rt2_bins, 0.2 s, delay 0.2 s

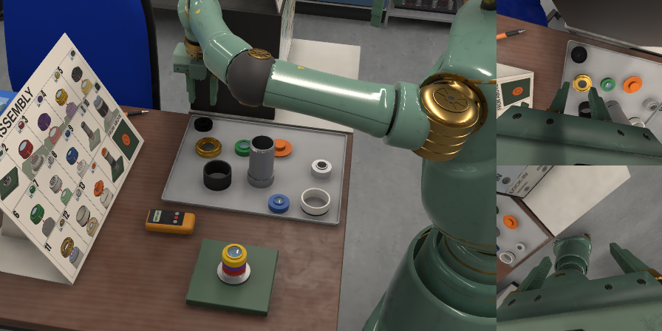R 380 -158 263, 0 0 -100, 0 -100 0, 110. L 635 192 124, -1 0 -100, -92 -40 1, 36. Base. Camera -87 1172 1032, 39 -63 -67, -84 -54 3

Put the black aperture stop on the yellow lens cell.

0 128 128 128 128 128 128 0 133 119 115 128 128 128 171 128 128 128
